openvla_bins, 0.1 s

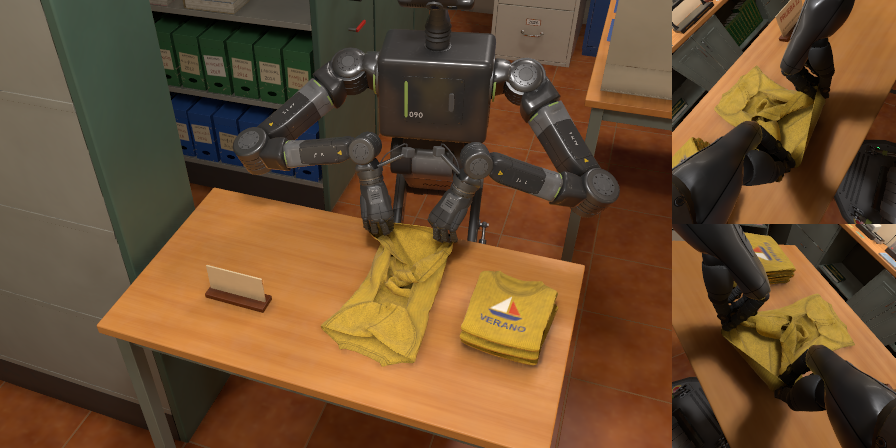R 130 8 1846, 16 57 80, 12 80 -59, 0, tips 15 43 125, 23 51 126, 8 51 126, -13 47 122, -28 49 110. L 267 20 1813, 14 56 82, 71 -63 31, 0, tips 12 -48 124, 23 -48 125, 3 -53 127, -12 -47 121, -28 -49 110. Base. Camera 1260, -5 -77 -64

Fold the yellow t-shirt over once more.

130 130 135 128 128 128 0 128 128 128 128 128 128 128 128 128 128 128 128 128 128 128 130 130 135 129 128 130 0 128 128 128 128 128 128 128 128 128 128 128 128 128 128 128 128 128 128
